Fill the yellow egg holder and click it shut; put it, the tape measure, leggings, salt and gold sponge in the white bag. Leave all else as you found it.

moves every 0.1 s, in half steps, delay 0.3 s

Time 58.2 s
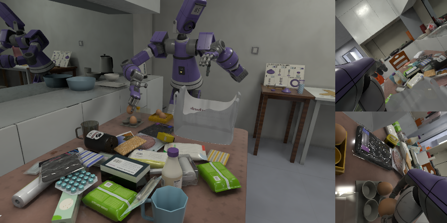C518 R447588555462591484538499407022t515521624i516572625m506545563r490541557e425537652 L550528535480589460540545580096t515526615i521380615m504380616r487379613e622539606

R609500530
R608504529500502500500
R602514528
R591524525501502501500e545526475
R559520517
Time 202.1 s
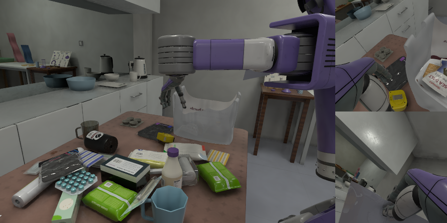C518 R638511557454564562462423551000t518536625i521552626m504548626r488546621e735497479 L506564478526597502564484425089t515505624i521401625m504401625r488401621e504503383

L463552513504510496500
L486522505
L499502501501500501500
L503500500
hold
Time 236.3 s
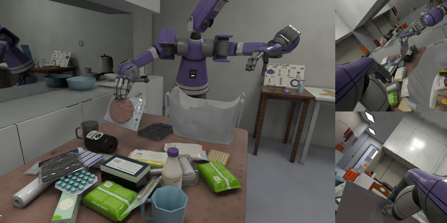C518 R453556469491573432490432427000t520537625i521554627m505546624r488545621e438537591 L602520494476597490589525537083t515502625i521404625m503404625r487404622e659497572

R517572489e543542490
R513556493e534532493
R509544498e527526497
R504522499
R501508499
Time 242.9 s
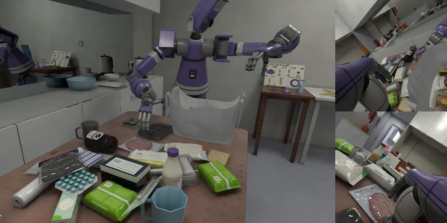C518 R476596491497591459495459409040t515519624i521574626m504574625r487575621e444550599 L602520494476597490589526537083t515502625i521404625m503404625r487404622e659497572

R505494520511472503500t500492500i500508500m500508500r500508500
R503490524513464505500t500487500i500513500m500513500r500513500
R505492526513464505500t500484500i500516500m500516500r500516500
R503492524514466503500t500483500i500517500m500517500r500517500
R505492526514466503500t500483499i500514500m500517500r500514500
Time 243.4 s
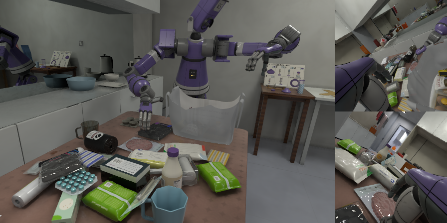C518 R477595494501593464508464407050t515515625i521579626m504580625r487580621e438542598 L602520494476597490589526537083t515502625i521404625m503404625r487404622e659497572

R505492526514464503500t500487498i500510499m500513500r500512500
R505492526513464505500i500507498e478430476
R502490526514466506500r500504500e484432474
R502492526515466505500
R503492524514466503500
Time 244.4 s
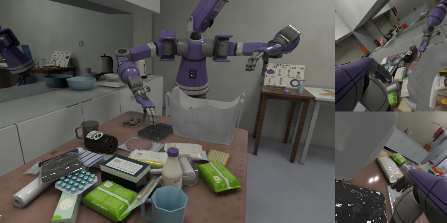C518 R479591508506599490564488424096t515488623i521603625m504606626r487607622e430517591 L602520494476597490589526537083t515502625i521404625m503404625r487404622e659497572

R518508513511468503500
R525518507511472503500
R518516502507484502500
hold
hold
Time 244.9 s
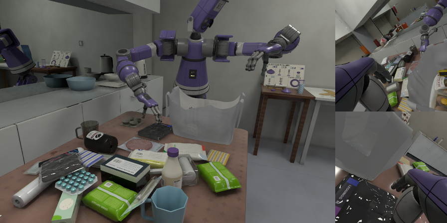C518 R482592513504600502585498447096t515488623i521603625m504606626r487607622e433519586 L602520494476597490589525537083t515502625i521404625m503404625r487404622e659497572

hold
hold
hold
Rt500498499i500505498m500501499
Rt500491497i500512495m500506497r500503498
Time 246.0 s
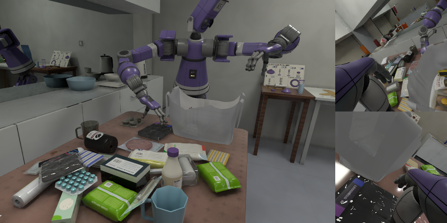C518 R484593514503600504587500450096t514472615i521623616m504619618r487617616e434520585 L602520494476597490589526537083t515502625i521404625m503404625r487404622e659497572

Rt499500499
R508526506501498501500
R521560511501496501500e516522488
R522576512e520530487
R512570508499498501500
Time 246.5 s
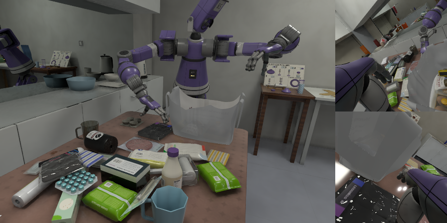C518 R484593514503600504587500450096t515464606i521630607m504630608r487630605e434520585 L602520494476597490589526537083t515502625i521404625m503404625r487404622e659497572

R504556504
R500542500t500501501i500498502m500499501r500499501
R500524500500500500500i500498501m500499500r500496503
R500508500t500509507i500493504m500497502r500494505
R500496500t500521513i500486507m500493503
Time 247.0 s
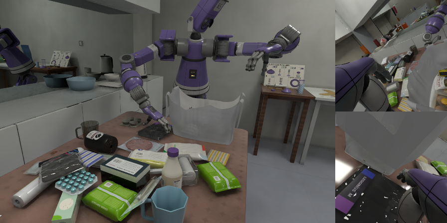C518 R487610516502600505588501452096t515464606i521630607m504630608r487630605e439528582 L602520494476597490589525537083t515502625i521404625m503404625r487404622e659497572

R500494500t501534516i499480509m500489504r500497503
R500494500t502533513i499482507m500490504r500497503
R500494500t502529509i500486505m500493503r500497503
R500496500t501524507i500489504m500495503r500497502
R501496499t501522506i500490504m500496503r500497502
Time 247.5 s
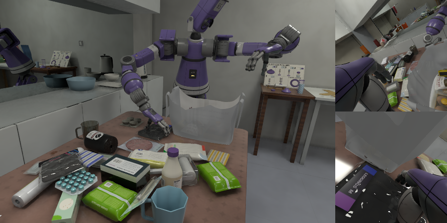C518 R487611516502600505588501452096t515479616i521617614m504622612r487625610e439528582 L602520494476597490589526537083t515502625i521404625m503404625r487404622e659497572

R503498500t501519503i500491503m500496502r500496502
R503500500t501522501i500490503m500494503r500495504
R503500500t502525500i500489504m500493504r500494504
R503500500t501530498i500479507m500483508r500491506
R503500500t501529497i500480506m500485507r500487505
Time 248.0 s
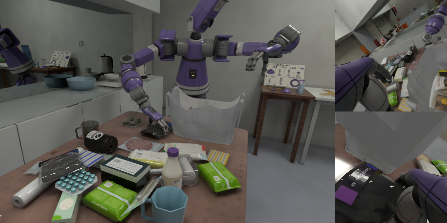C518 R487608516500600505588502452091t516501625i521602621m504612617r488619614e438527582 L602520494476597490589526537083t515502625i521404625m503404625r487404622e659497572

R503500500t501528496i499480503m500481504r500487504
R501500501t501514496i500481498m500485500r500486502
Rt500505496i500481496m500483499r500485500
Ri500485496m500484499r500484500
Rt499498500i500490498m500486500r500485500
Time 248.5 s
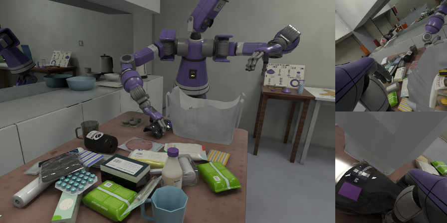C518 R487608515502600505588501452036t517535624i520583628m504589626r488602621e438527583 L602520494476597490589526537083t515502625i521404625m503404625r487404622e659497572

Rt499494502i500498500m500496500r500493500
Rt499480504i501514502m500512501r500505500
Rt499468502i501527501m500522501r500514500
Rt500471500i500525499m500522500r500514500
Rt500479498i500517498m500518499r500510499
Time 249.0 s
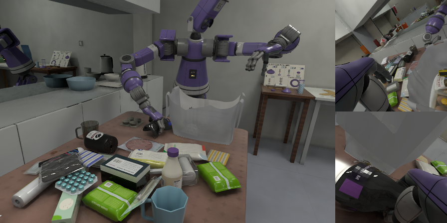C518 R487608516502600505588501452027t516529623i520569625m504572625r488582622e438527583 L602520494476597490589526537083t515502625i521404625m503404625r487404622e659497572

Rt500489498i500509498m500512498r500506499
hold
Rt500505501i500497501m500500501r500496500
Rt500515503i500490502m500494501r500491501
Rt500521504i500486503m500492501
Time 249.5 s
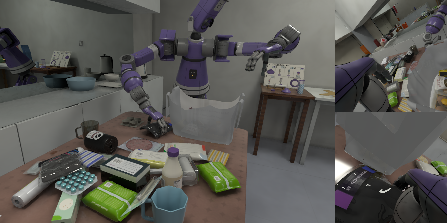C518 R487608516502600505588501452096t515488623i521603624m504603624r487602621e438527583 L602520494476597490589526537083t515502625i521404625m503404625r487404622e659497572

Rt500522503i499487502m500492500
Rt500516501i499490501r500496500
Rt501525498i499485500m500492500r500496500
Rt502535494i500479499m500489500r500495500
Rt503535490i500477497m500486499r500493500
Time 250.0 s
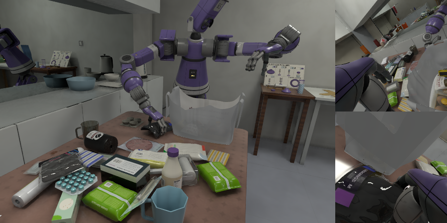C518 R487608516502600505588501452072t515507626i521592626m504595625r487595622e438527583 L602520494476597490589526537083t515502625i521404625m503404625r487404622e659497572

Rt502527489i500476495m500481498r500490500
Rt501510495i500487497m500488499
Rt498486504i500505500m500500501r500498500
Rt498467507i501519502m500511501r500502500
Rt498467505i501519502m500512501r500503500
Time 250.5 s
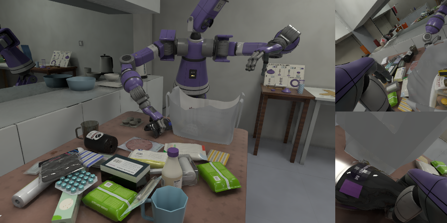C518 R487608516502600505588501452009t518546617i520565623m504574624r487585621e438527583 L602520494476597490589526537083t515502625i521404625m503404625r487404622e659497572

Rt499475501i500513500m500510500
Rt499486500i500507500
Rt500493500m500503500
Rt500505500i500498500m500500501r501496500
Rt501524500i500488500m500494500r500495500
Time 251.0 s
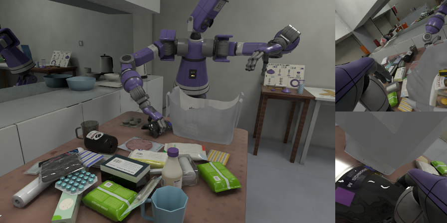C518 R487608516502600505588501452069t515503624i521588625m504587625r487587621e438527583 L602520494476597490589526537083t515502625i521404625m503404625r487404622e659497572

Rt502541495i499478499m500489499
Rt503547489i499474497m500486498
Rt503531490i500480496m500487498r500493500
Rt501511496i500491498m500494499r500495500
Rt499486505i500505501m500502501r500498500
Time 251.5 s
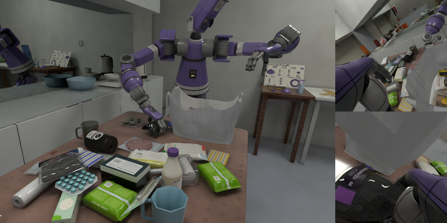C518 R487608516502600505588501452047t516519624i521580625m504583625r487584622e438527583 L602520494476597490589526537083t515502625i521404625m503404625r487404622e659497572

Rt497470508i500514503m500509502r500502500
Rt498471506i501514502m500509502r500503500
Rt499479502i501509501m500506501r501502500
Rt500488500i501504500m500504500r501501500
hold
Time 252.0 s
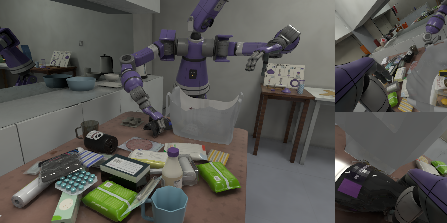C518 R487608516502600505588501452041t515522624i521577626m504578625r487581622e438527583 L602520494476597490589526537083t515502625i521404625m503404625r487404622e659497572

Rt500506500i500501500m500499500r500497500
Rt501524498i499491499m500494499r500495500
Rt502540493i499481498m500489498
Rt504546486i499475496m500486497
Rt503529490m500487498r500493500
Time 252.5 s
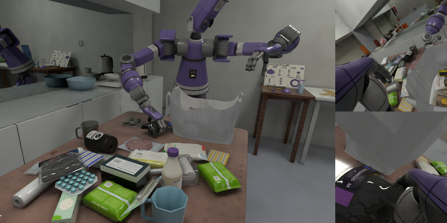C518 R487608516502600505588501452063t515506624i521586626m504583625r488582622e438527583 L602520494476597490589526537083t515502625i521404625m503404625r487404622e659497572

Rt501509498i500490498m500490499r500489500
Rt499495505i500497500m500494501r500489500
Rt499493505i500499501m500498501r500494500
Rt498487504i500504501m500503501r500501500
Rt498482503i501508501m500507501r500505500
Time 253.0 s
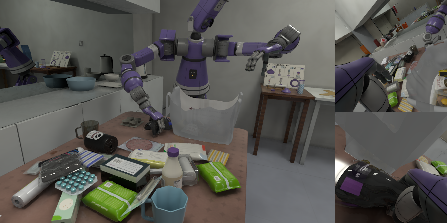C518 R487608516502600505588501452003t518547616i520564623m504567623r488573622e438527583 L602520494476597490589526537083t515502625i521404625m503404625r487404622e659497572

Rt499484503i501507501m500507501r500505499
Rt499489502i500504501m500505501r500503499
Rt500499500m500501500r500499499
Rt500511500i500493500m500493500r500491500
Rt500515500i500486500m500488500r500488500
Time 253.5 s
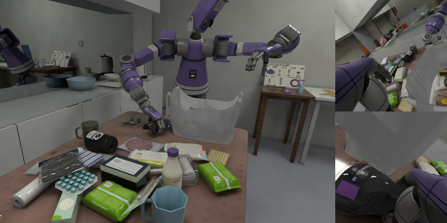C518 R487608516502600505588501452035t515522624i521573625m504572625r488573622e438527583 L602520494476597490589526537083t515502625i521404625m503404625r487404622e659497572

Rt500510500i500486500m500488500r500489500
Rt501515496i500490497m500496498
Rt503531488i499482493m500492496r500493500
Rt505541480i499477490m501489495
Rt505532482i499480491m501489496
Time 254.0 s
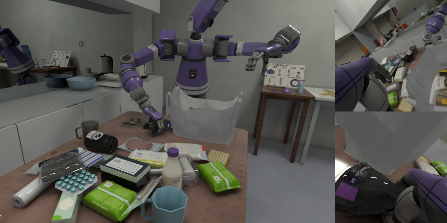C518 R487608516502600505588501452020t515528625i521564626m504563626r487563622e438527583 L602520494476597490589526537083t515502625i521404625m503404625r487404622e659497572

Rt505526486i499481492m500493498
Rt504519491i500480492r500498499
Rt504514494i502480492m500492496r500497499
Rt503509497i502482494m501492497
Rt502504499i502485495m501494498
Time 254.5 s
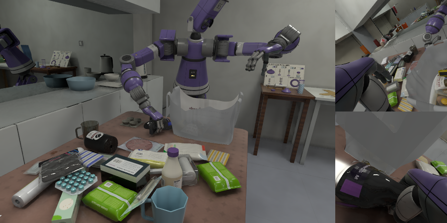C518 R487608516502600505588501452000t514548618i518563625m504561625r487559622e438527583 L602520494476597490589526537083t515502625i521404625m503404625r487404622e659497572

Rt502504499i501488496m500495498r500497500
Rt500500501i499491497m500497499
R497494500t499498501i500494498
R493480504t499498501i500495499m499500500
R484460509t499498501i500498500
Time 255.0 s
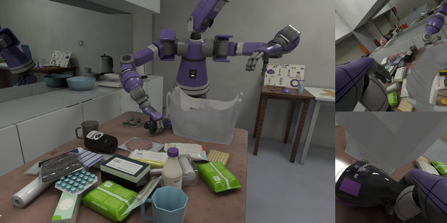C518 R487608516502600505588501452000t517544620i521560625m504559624r487557622e438527583 L602520494476597490589526537083t515502625i521404625m503404625r487404622e659497572

R468440518t499498501
R455424525t500499501i500499500m500501501e460452539
R446418530t500499501e458448546
R443412533501502499500e461450555
R449406530501508499500r500498499e467454555
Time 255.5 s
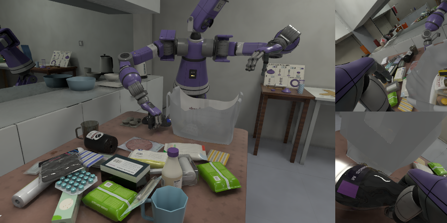C518 R482599518501600504588501452007t515537623i521559625m503558624r487556622e432520589 L602520494476597490589526537083t515502625i521404625m503404625r487404622e659497572

R458396522500514500500m500499500e472452553
R473394514500522500500
R484390509497530500500
R490392507497534500500
R491388505497534500500
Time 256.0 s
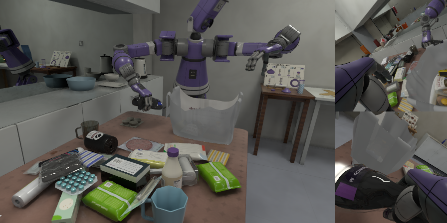C518 R470574525502600504584500446011t515533625i521560626m504559625r487555622e423507603 L602520494476597490589526537083t515502625i521404625m503404625r487404622e659497572

R491390505499534499500r501498500
R496390504497534500500
R517404501499536501500
R545422496499536501500
R578454491497534500500e507486458
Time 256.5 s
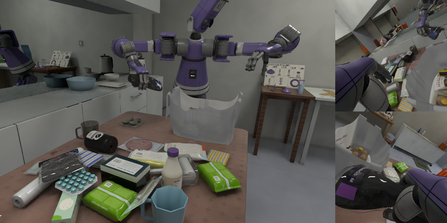C518 R467545527503600500564498423011t515533625i521560626m504558625r487555622e420500613 L602520494476597490589526537083t515502625i521404625m503404625r487404622e659497572

R601480486497532500500e514488435
R610496483499530499500e523490416
R614498482499530499500
R613498483497530500500
R611498485497528500500
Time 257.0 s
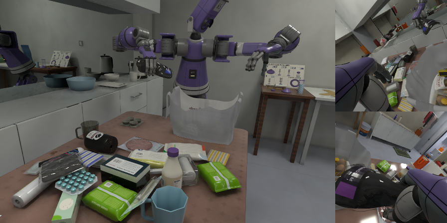C518 R484531525501600497538497408011t515533625i521560626m504558625r488554622e424497600 L602520494476597490589525537083t515502625i521404625m503404625r487404622e659497572

R611498485496528498500e578486387
R610498483497528500500e588482392
R613498483497530500500e608484393
R610498483497530500500e617484406
R613498483497530500500e625484417
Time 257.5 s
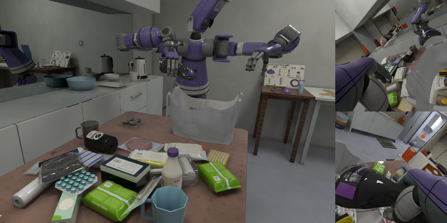C518 R510531521500600495515495401011t515533625i521560626m504558625r488554622e436495577 L602521494477597490589525537083t515502625i521404625m503404625r487404622e659497572

R613500483497528500500e630484432
R612500486497528500500e635484446
R600498487497524500500e623472466
R563498494497516500500e576472485
R523498498
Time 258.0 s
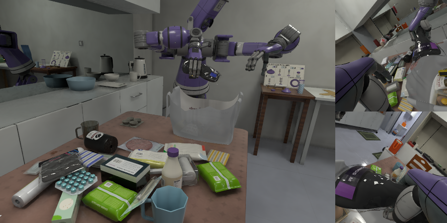C518 R542531516498600493486493401011t515533625i521560626m504558625r488554622e475490551 L602520494477597490589525537083t515502625i521404625m503404625r487404622e659497572

hold
hold
hold
hold
hold
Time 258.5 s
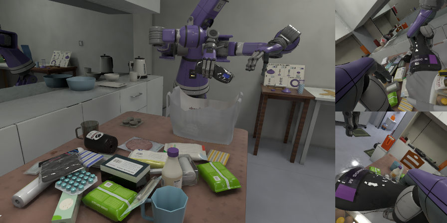C518 R553531515497600492476491403011t515533625i521560626m504558625r488554622e485486549 L602520494476597490589526537083t515502625i521404625m503404625r487404622e659497572

hold
hold
hold
R490542498501502499500
R479584498504504499500
R476604498506504497500e485554498
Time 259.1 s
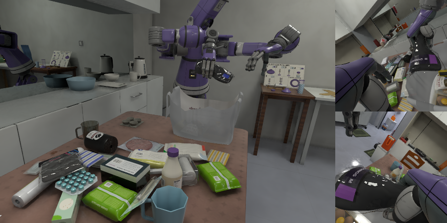C518 R553531515497600492477491403011t515533625i521560626m504558625r488554622e484486549 L602520494476597490589526537083t515502625i521404625m503404625r487404622e659497572

R482600498504504499500
R489592500504504499500
R496590501504502499500
R497588500504502499500e504548502
R500588500504502499500e506544503
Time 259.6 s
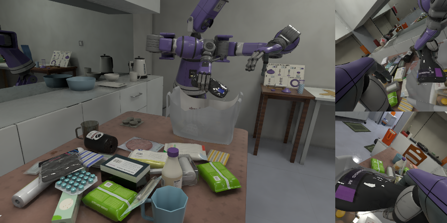C518 R549553515498600496474495404011t515533625i521560626m504558625r488554622e481499548 L602520494476597490589525537083t515502625i521404625m503404625r487404622e659497572

R500586500503502497500e507544505
R500580500503500497500e507544505
R500562500501500499500e504534504
R499548501t500502500i500499500m500501500r500499500
R500524500t499494500i500507501m500509501r499509501
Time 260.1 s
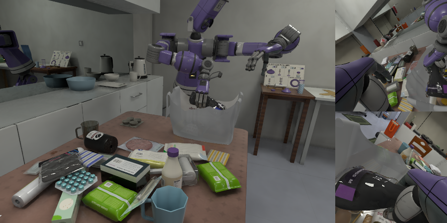C518 R548576515499600500472499404011t515533625i521560626m504558625r488554622e483512549 L602520494476597490589526537083t515502625i521404625m503404625r487404622e659497572

Rt499478501i500522501m500522502r499522502
Rt500470499i500530499m500532500r500532500
R500500500t501474498i500525498r501525498
Rt501483497i500516497m500514498r502518497
Rt500491498i500508498r501515496
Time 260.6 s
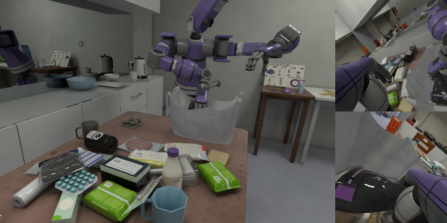C518 R548584515499600500472500404032t515523626i521571627m504569627r487566624e483515550 L602520494476597490589526537083t515502625i521404625m503404625r487404622e659497572

R500498500r501511497
Rt500501500i499500500m501500500
Rt500499500i500494501m501498500r499498501
Rt500515503i500481502m500492500r499488502
Rt501534502i500472501m500487499r499488502
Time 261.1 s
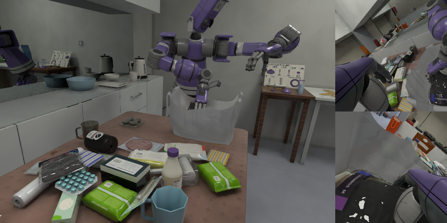C518 R548584515499600500472500404091t515492622i521600624m503596625r489602619e483515550 L602520494476597490589526537083t515502625i521404625m503404625r487404622e659497572

Rt501543500i500471499m500485499r500490501
Rt501534497i500475496m500482498r500490500
Rt501519494i500479495m500480498r500487500
Rt500506496i500484497m500481499r500484500
Rt500496500i500491500m500488500r500483500
